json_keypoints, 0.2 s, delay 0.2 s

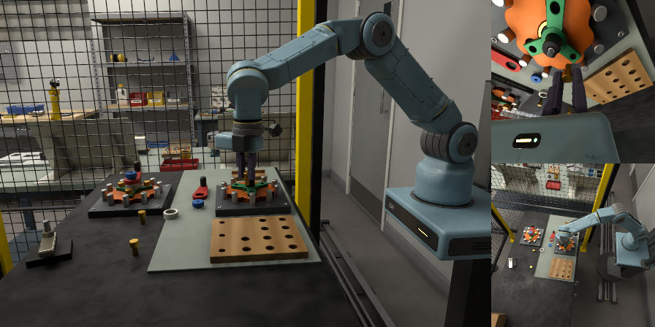R 639 194 83, 0 0 -100, -82 57 0, 14. Base. Camera 687 951 318, -5 -96 -27, -100 6 -3
{"arm": {"points": [639.2, 194.1, 203.3, 653.5, 184.3, 83.3, 625.1, 203.9, 83.3]}, "base": [0.0, 0.0, 0.000]}

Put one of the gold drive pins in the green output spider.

{"arm": {"points": [630.5, 195.1, 192.7, 638.9, 189.1, 72.7, 622.1, 200.7, 72.7]}, "base": [0.0, 0.1, 0.000]}
